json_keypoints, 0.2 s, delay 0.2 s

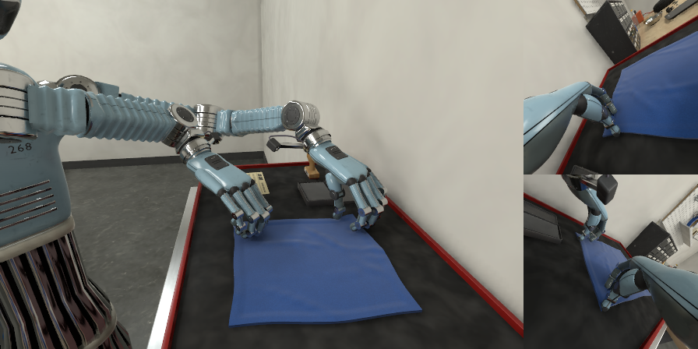R 497 283 978, 2 0 -100, 100 0 2, 33, tips 16 65 127, 25 114 127, 6 114 127, -11 115 122, -27 117 106. L 653 426 978, 2 -1 -100, -97 25 -2, 33, tips 16 -65 127, 25 -114 127, 6 -114 127, -11 -115 122, -28 -117 106. Camera 867 -100 1305, -59 71 -39, 77 63 -2
{"right": {"points": [495.1, 282.3, 1097.5, 470.8, 282.5, 977.0, 523.6, 282.6, 978.0], "thumb": [16.3, 64.6, 126.7], "index": [24.9, 114.0, 127.1], "middle": [6.4, 113.9, 127.1], "ring": [-11.2, 114.6, 122.4], "little": [-27.5, 116.8, 106.2]}, "left": {"points": [649.7, 426.7, 1097.6, 627.0, 432.7, 977.0, 678.0, 419.3, 978.3], "thumb": [16.2, -64.6, 126.6], "index": [24.8, -113.8, 127.2], "middle": [6.3, -113.9, 127.1], "ring": [-11.2, -114.6, 122.4], "little": [-27.6, -117.2, 106.1]}}

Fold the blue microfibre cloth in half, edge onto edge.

{"right": {"points": [501.1, 282.0, 1095.1, 483.5, 282.0, 974.9, 522.2, 282.1, 975.4], "thumb": [16.3, 72.2, 125.7], "index": [24.9, 106.6, 127.0], "middle": [6.4, 106.4, 127.0], "ring": [-11.2, 106.9, 122.4], "little": [-27.5, 109.0, 106.2]}, "left": {"points": [651.4, 421.7, 1095.1, 635.3, 425.8, 974.8, 672.4, 416.1, 975.6], "thumb": [16.2, -72.3, 125.7], "index": [24.8, -106.3, 127.1], "middle": [6.3, -106.3, 127.0], "ring": [-11.2, -106.9, 122.4], "little": [-27.6, -109.4, 106.0]}}
